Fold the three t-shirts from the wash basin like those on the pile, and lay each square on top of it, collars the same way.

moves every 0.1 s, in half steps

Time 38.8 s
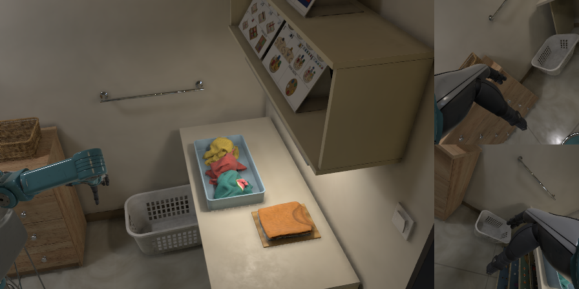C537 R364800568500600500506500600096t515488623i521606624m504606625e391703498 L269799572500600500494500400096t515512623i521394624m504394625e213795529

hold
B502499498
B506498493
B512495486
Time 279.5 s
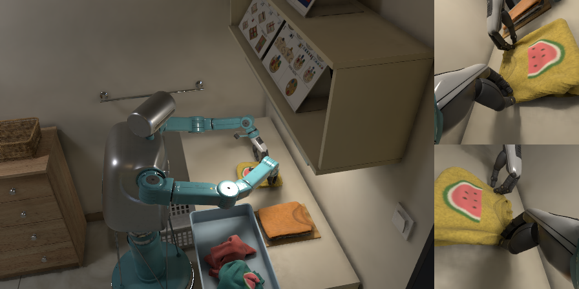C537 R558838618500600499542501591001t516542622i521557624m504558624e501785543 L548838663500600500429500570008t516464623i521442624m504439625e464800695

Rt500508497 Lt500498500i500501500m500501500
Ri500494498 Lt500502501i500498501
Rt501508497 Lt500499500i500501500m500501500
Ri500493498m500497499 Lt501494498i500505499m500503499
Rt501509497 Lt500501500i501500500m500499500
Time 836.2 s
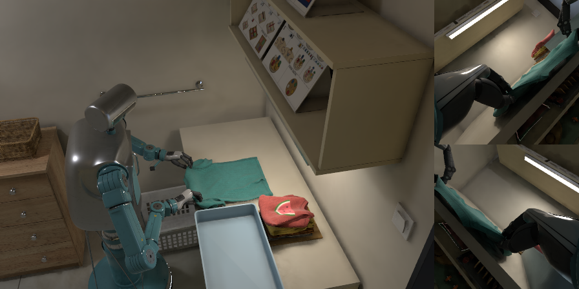C537 R467836588559571538559429539002t515537625i521554626m504555625e418811486 L453836651570571489430570511003t515462624i521444625m504444625e344805700

R487488490497496503500t500499499i500504499m500501500 L483490505501504504500t500503500i500497500m500497500
R494484490496490506500t500493500i500506500m500506500 L489486509503510507500t500508500i500493500m500493500
R498480490493482509500t500497500i500499500m500503500 L492480512504518511500t500503500i500498500m500497500
R503478490491478510500t500492500i500506500m500508500 L497476514504522511500t500508500i500493500m500493500
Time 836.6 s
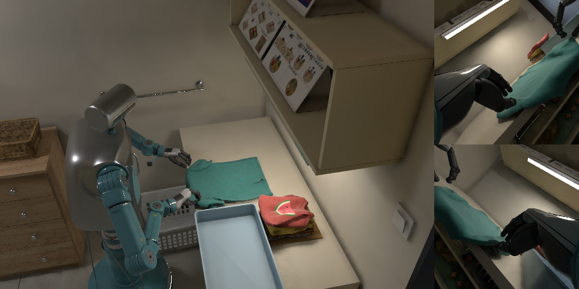C537 R464833585554574540559433544012t515534624i521562625m504560625e420806481 L450833652566574486428567516015t515468624i521438625m504438625e345797708

R503476490490478508500t500497500i500502500m500503500 L497478514504522511500t500502500i500498500m500498500
R503476490490478508500t500493500i500507500m500507500 L497476514505522513500t500507500i500493500m500493500
R503476490491478510500t500497500i500502500m500502500 L497474514505522513500t500502500i500498500m500498500
R504476490491478510500t500493500i500506500m500507500 L500474515503522514500t500505500i500495500m500495500
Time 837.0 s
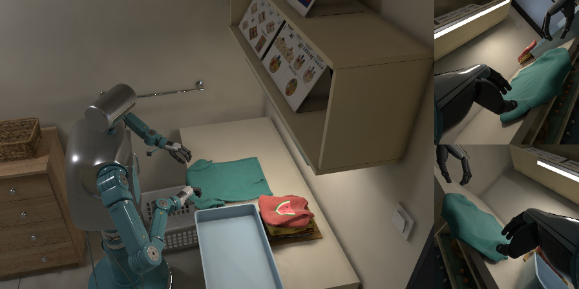C537 R465828583541581542555441560025t515527624i521567625m504567625e426796475 L449828655555581479426559532028t515475624i521432625m504431625e352780718

R504474488491478510500t500498500i500502500m500502500 L500476515503522514500m500498500
R504474488491478510500t500495500i500505500m500505500 L500476515505522513500t500504500i500496500m500497500
R503474490491478510500 L499478513504520511500m500498500
R502482495494486507500 L500486511503512507500
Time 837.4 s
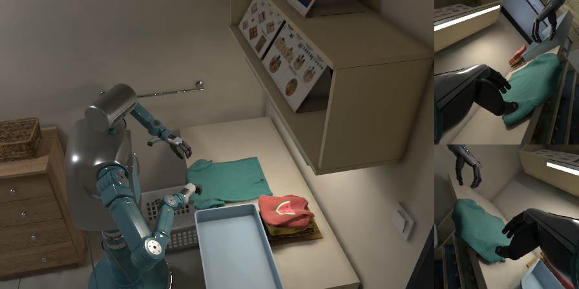C537 R465823581529586542548449571034t515523624i521572625m504571625e431784471 L448823658543586474427551545035t515478624i521428625m504429625e358765723

L500494504
L498498501500502500500
hold
L500502500
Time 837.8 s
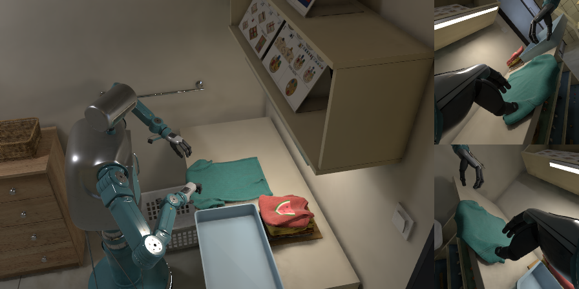C537 R465822581527587542547450573036t515521624i521573625m504572625e432782471 L448823658541587473427550548036t515479624i521428625m504428625e359763723

hold
hold
hold
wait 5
Le495508498
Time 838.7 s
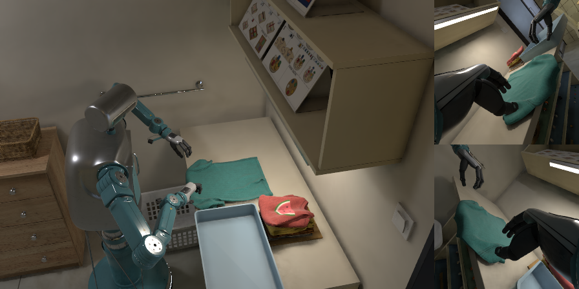C537 R465822581527587542547450573036t515521624i521573625m504572625e432782471 L448823658542587473427550548036t515479624i521428625m504428625e359764723

hold
Le490514497
R500502500
Le492514497
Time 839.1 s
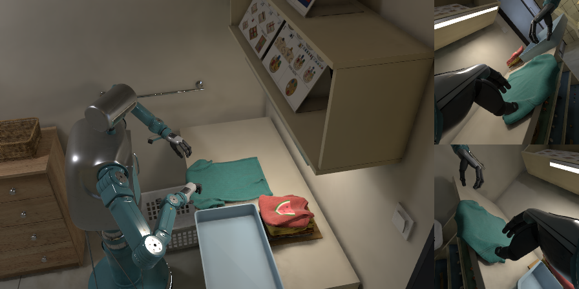C537 R465822581526587542547450573036t515521624i521573625m504572625e432782471 L448823658542587473427550548036t515479624i521428625m504428625e357766722

hold
Le490514496
hold
Le490518496
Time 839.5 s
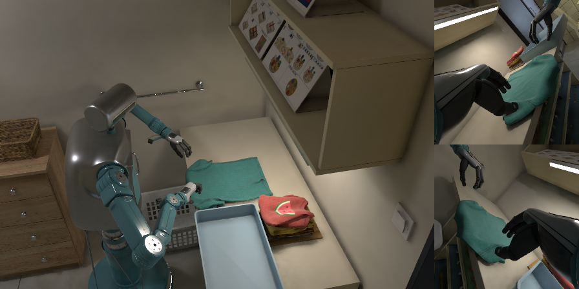C537 R465822581527587542547450573036t515521624i521573625m504572625e432782471 L448823658542587473427550548036t515479624i521428625m504428625e355768722

Le487522494
Le487522494
Le486522493
Le485530489
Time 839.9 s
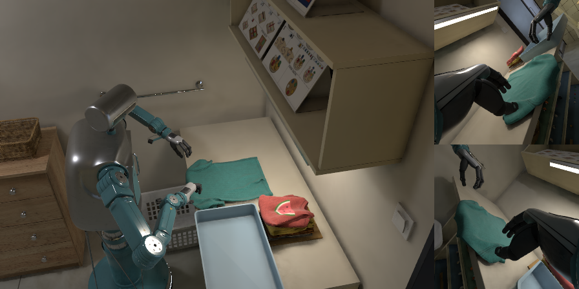C537 R465822581527587542547450573036t515521624i521573625m504572625e432782471 L448823658542587473427550548036t515479624i521428625m504428625e353773720

Le481538484
Le477550479
R503502501498496501500 L504502500501504502500e493534488
R511506500490486502500 L514504503507516506500e534484514
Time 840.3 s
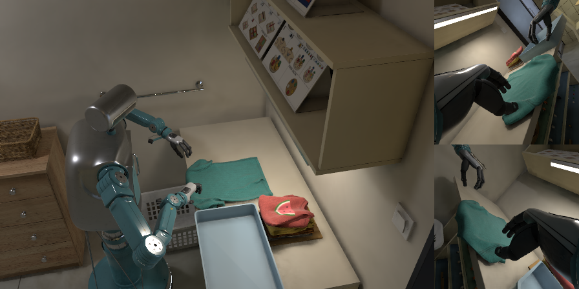C537 R465822581526587542547451574036t515521624i521573625m504572625e432782471 L448823658541587473428549548036t515479624i521428625m504428625e350781717

R522508500484476504500 L523506514513522510500
R526508500483472507500 L526508522513524512500
R525506503485472506500e549438519 L525508518512526513500
R523506504485472506500 L524506512512530513500
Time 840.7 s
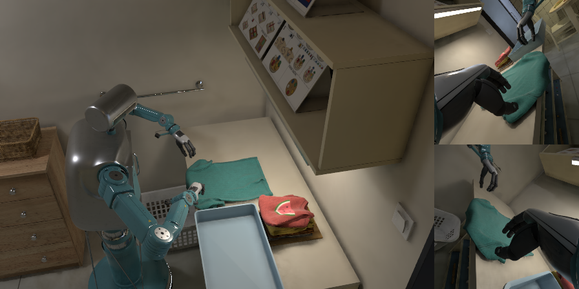C537 R469824581516592536533461586036t515521624i521573625m504572625e441772474 L453825662529592474434539564036t515479624i521428625m504428625e360780719

R523506504485472506500 L524506512513528512500t500501500i500499500m500499500
R520506503485472506500 L522506513513526510500
R523506499484476504500e554398558 L520508513511524511500
R526506496484482502500e532444541 L517508510510522509500
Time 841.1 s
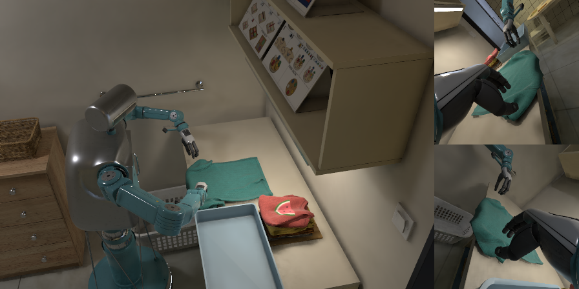C537 R473826581506596528517471594036t515521624i521573625m504572625e452754483 L457826664517596478445528579037t515479624i521427625m504427625e370789717

R523506497486484502500 L516506508510520509500
R511506500489482504500 L514506507509518507500
R510512503491480504500 L517512506509518505500
R511516506490480502500 L519516505509518505500
